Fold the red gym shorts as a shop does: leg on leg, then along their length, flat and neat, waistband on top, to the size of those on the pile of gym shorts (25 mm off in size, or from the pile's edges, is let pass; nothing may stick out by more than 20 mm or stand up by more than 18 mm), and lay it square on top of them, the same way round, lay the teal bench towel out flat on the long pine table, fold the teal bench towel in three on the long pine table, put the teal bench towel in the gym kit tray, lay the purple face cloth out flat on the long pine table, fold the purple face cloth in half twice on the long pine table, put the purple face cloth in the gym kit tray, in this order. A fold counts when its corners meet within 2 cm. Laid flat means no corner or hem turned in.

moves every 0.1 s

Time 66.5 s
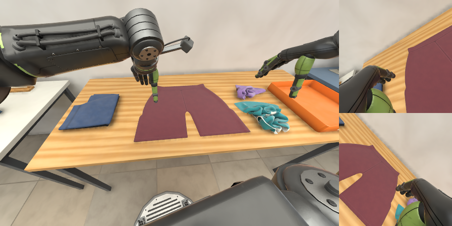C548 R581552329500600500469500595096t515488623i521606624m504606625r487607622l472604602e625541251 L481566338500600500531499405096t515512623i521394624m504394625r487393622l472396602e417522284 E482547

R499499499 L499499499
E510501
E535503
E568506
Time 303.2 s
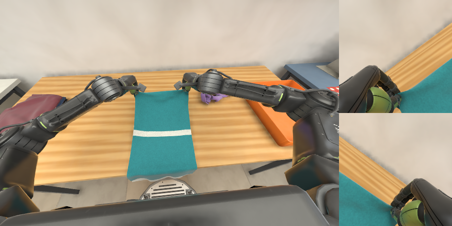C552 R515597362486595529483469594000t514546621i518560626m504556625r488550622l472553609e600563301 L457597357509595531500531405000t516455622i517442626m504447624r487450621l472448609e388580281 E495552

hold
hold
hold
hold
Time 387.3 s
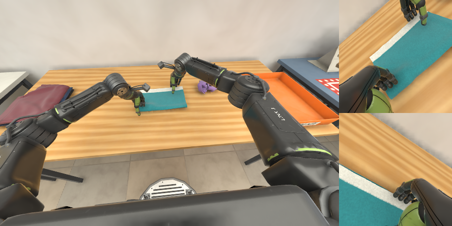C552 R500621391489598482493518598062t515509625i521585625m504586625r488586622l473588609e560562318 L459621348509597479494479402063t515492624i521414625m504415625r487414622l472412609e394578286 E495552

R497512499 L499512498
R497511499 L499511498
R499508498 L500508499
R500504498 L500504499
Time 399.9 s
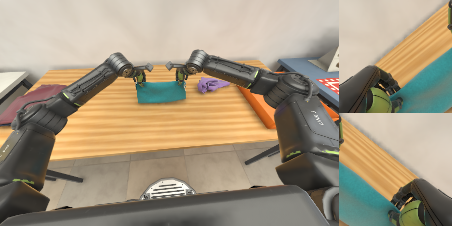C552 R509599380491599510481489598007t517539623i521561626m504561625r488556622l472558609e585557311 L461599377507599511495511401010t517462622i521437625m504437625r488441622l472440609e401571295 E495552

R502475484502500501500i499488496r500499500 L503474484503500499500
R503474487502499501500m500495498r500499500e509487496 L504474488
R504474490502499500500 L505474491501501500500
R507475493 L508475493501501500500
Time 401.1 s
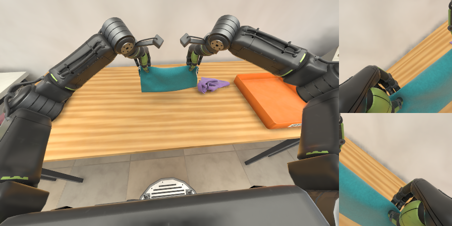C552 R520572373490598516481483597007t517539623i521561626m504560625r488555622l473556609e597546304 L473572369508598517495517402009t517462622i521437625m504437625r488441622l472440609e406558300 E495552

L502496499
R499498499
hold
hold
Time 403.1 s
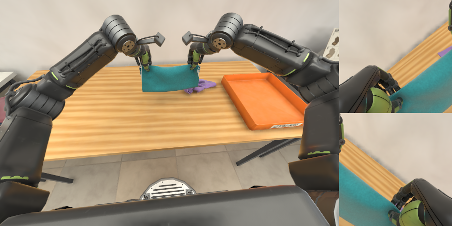C552 R521572373490598516481482597007t517539623i521561626m504560625r488555622l473556609e598546304 L474572369508598517495517402009t517462622i521437625m504437625r488441622l472440609e408558300 E495552

B500445500
B499441500
B499438500
B499436500
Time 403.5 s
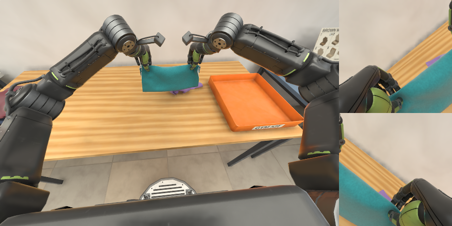C552 R521572373490598516481483597007t517539623i521561626m504560625r488555622l473556609e598546304 L474572369508598517495517402009t517462622i521437625m504437625r488441622l472440609e407558300 E495552

B499435500
R500499499 B499433500
B499433500
B499432500
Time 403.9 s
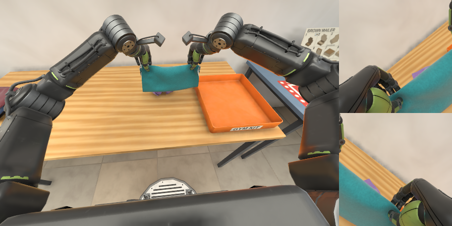C552 R521572373490598516481482597007t517539623i521561626m504560625r488555622l473556609e597546304 L474572369507598517495517402009t517462622i521437625m504437625r488441622l472440609e407558300 E495552

B499433500
B499434501
B499436500
B499437500
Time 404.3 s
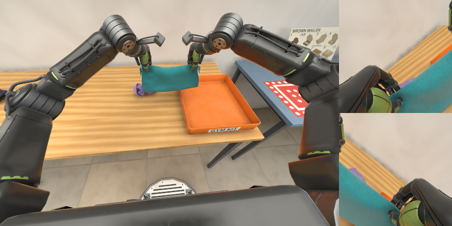C552 R521572373489598516481482597007t517539623i521561626m504560625r488555622l473556609e597546304 L474572369507598517495517402009t517462622i521437625m504437625r488441622l472440609e407558300 E495552

B499440500
B499444500
B499447500
B499451500
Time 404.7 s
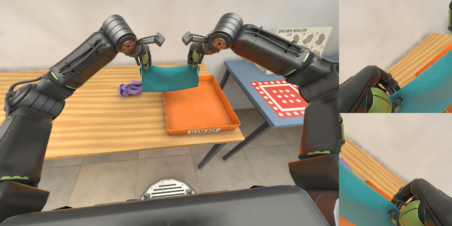C552 R521572373489598516481482597007t517539623i521561626m504560625r488555622l473556609e596546304 L473572369507598517495517402009t517462622i521437625m504437625r488441622l472440609e406558300 E495552

B499456500
B499461500
B499466500
B500471500
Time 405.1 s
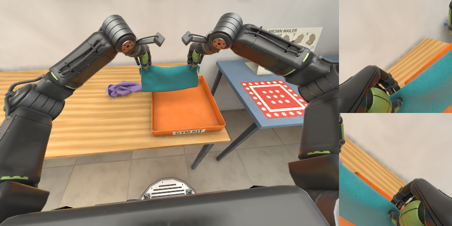C552 R521572373489598516481482597007t517539623i521561626m504560625r488555622l473556609e596545304 L473572369507598517495517402009t517462622i521437625m504437625r488441622l472440609e406558300 E495552

B500477500
B500483500
B500489500
B500494500
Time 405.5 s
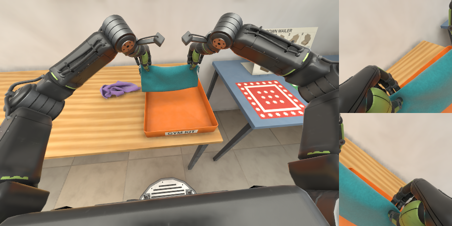C552 R520572373489598516481482597007t517539623i521561626m504560625r488555622l473556609e596545304 L473572369507598517495517402009t517462622i521437625m504437625r488441622l472440609e406558300 E495552

hold
hold
hold
hold
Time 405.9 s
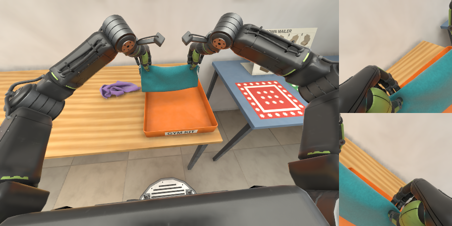C552 R521572373490598516481482597007t517539623i521561626m504560625r488555622l473556609e597546304 L474572369508598517495517402009t517462622i521437625m504437625r488441622l472440609e407558300 E495552

hold
hold
R503502496 L503502495
R507505493 L507505492
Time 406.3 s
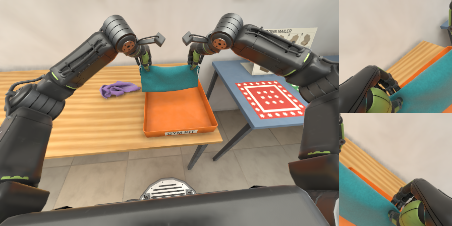C552 R521572372490598516481482597007t517539623i521561626m504560625r488555622l473556609e598546303 L474572369508598517495517402009t517462622i521437625m504437625r488441622l472440609e407558300 E495552

R510508491 L510508491
R511509491500499500500 L511509490500499500500
R511510492 L511510491
R510511492 L511510491
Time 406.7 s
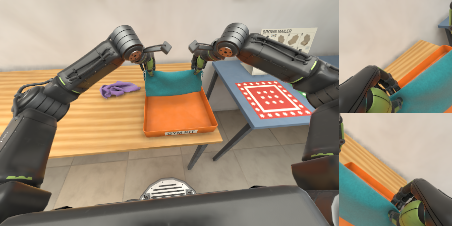C552 R526577369489598516480482596007t517539623i521561626m504560625r488555622l473556609e603548300 L479576365507598517496517402009t517462622i521437625m504437625r488441622l472440609e409561301 E495552

R509512493 L509512492
R507513494500499500500 L507514493500499500500
R505514495 L506515494
R504516496 L504515496
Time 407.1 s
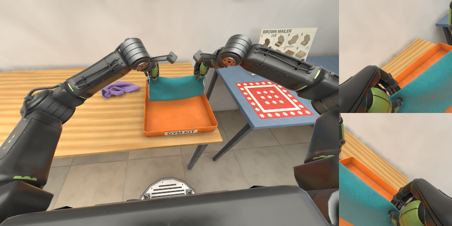C552 R530583367489598516479482596007t517539623i521561626m504560625r488555622l473556609e606551296 L482583363507598517497517402009t517462622i521437625m504437625r488441622l472440609e410564301 E495552

R502518498501500500500 L502517498502500499500
R500519499502500500500 L500519499
R499520501503500500500 L499521500503500500500
R499521502503500500500 L498521502504500500500
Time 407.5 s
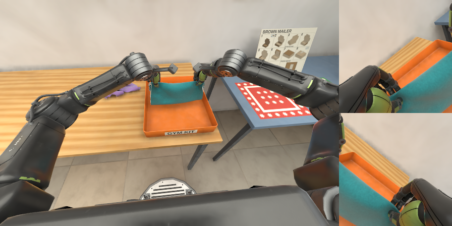C552 R530591367489598518479480596007t517539623i521561626m504560625r488555622l473556609e608556295 L483591363508598520497520402009t517461622i521437625m504437625r488441622l472440609e410570300 E495552

R499522503504500500500 L498522503504500500500e496511495
R499521504504500501500 L498521504503500500500
R499518506505500501500e500508499 L498519506505500500500
R499516508507500501500 L498517508507500500500
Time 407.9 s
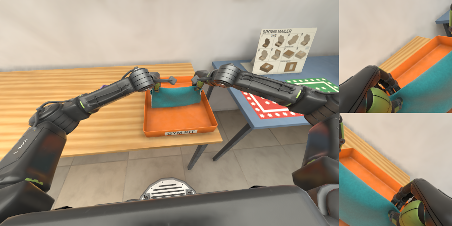C552 R530601370488596523480474595007t517539623i521561626m504560625r488555622l473556609e608560294 L483601365508596525497525403009t517461622i521437625m504437625r488441622l472440609e408575298 E495552

R498514511508500501500 L498515511508500500500
R498514514507500502500 L497514514508499499500
R498513518508500502500 L497514517508500499500
R498512519508500501500 L497513518508500500500
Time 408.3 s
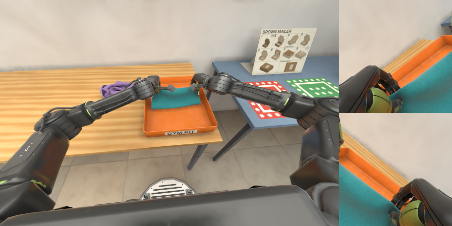C552 R529607377485593534480464591006t517539623i521561626m504560625r488555622l473556609e606566295 L482607372508593536497536407009t517461622i521437625m504437625r488441622l472440609e409580296 E495552

R498512518508500501500 L497512517508500500500
R498511517508500502500 L498511517508500500500
R499510517507500502500 L497510518507500500500
R498508519507500501500 L497508519507500500500e506505501
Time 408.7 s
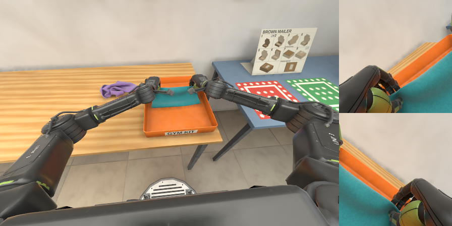C552 R529612385483589543481454587006t517540622i521561626m504560625r488555622l473556609e603572296 L481612381508589546497546411009t517461622i521437625m504437625r488441622l472440609e411584295 E495552

R498507519507500501500 L497508519507500499500e507505501
R498507517507500501500 L497508517507500499500e507506500
R499507513507500501500 L497508513507500500500
R499509508505500501500 L498508508506500500500
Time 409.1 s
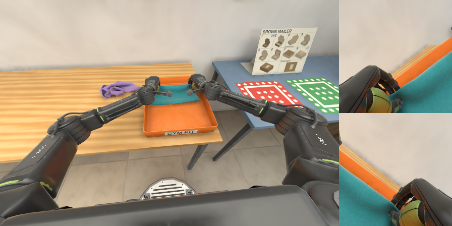C552 R528616393482584551482446582006t517540622i521561626m504560625r488555622l473556609e599578297 L481616389509584554497554416009t517461622i521437625m504437625r488441622l472440609e414587295 E495552

R499509503 L499509503
R499510500 L499510500
R500511498499500500500 L499511498499499500500
R500510497 L499511497498500500500
